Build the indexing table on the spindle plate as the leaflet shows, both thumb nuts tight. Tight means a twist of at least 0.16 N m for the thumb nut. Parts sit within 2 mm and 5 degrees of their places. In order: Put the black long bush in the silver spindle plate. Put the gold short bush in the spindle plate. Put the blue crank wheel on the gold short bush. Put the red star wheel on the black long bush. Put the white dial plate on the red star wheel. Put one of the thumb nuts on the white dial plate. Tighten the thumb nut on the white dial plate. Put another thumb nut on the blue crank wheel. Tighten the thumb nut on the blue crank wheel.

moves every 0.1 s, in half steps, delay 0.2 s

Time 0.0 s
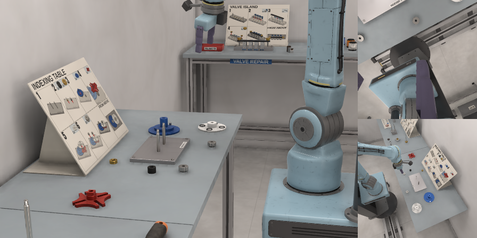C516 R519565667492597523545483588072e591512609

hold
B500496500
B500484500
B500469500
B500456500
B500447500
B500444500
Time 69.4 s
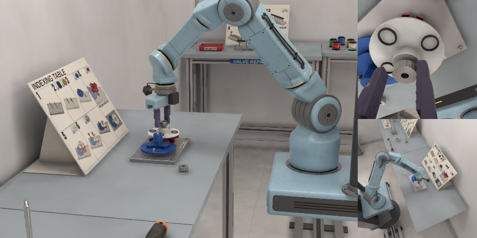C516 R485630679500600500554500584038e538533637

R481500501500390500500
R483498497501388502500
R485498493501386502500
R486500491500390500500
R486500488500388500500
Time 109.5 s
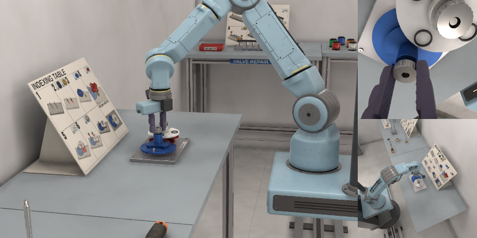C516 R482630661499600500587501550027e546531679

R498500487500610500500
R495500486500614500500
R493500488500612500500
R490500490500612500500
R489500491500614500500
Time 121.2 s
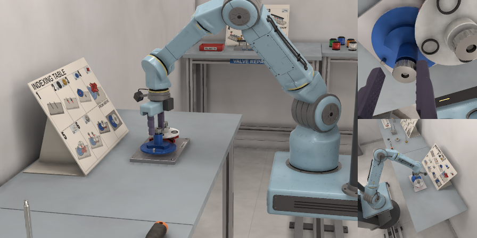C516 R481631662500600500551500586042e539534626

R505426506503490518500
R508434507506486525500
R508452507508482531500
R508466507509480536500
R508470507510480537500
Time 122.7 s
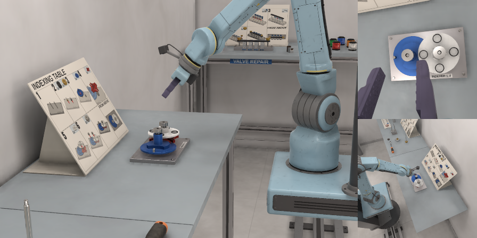C516 R486601667437577509514500599042e582513649

hold
hold
hold
hold
hold
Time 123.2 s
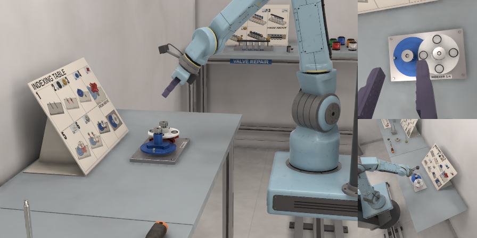C516 R486601667436577509514500599042e583513649

hold
hold
hold
hold
hold
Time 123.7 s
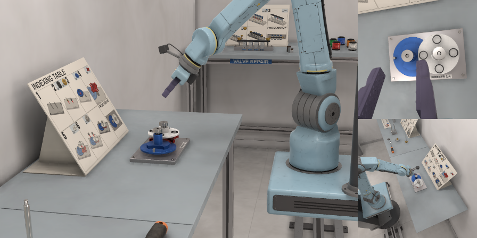C516 R486601667436577509514500599042e582513648

done
